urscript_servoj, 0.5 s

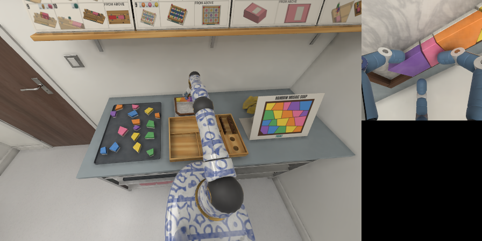R joints -5 75 -15 30 15 59 -29, 784 8 48, 27 -2 -96, 87 44 24, 54, tips 0 -36 137, 29 17 136, -31 18 137. Torso joints 588. Base. Camera 14 146 745, 61 -4 -79, -6 -100 0
servoj([-0.0861, 1.3166, -0.2671, 0.5323, 0.2655, 1.0349, -0.5031])
rq_move(157)
set_thumb([0.000, -0.036, 0.137])
set_index([0.029, 0.017, 0.136])
set_middle([-0.031, 0.018, 0.137])
set_torso([0.588])
set_base([0.000, 0.000, 0.0000])

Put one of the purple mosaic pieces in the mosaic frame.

servoj([-0.0851, 1.3286, -0.2699, 0.4930, 0.2618, 1.0623, -0.4933])
rq_move(148)
set_thumb([0.000, -0.036, 0.138])
set_index([0.036, 0.020, 0.139])
set_base([0.000, 0.000, 0.0001])
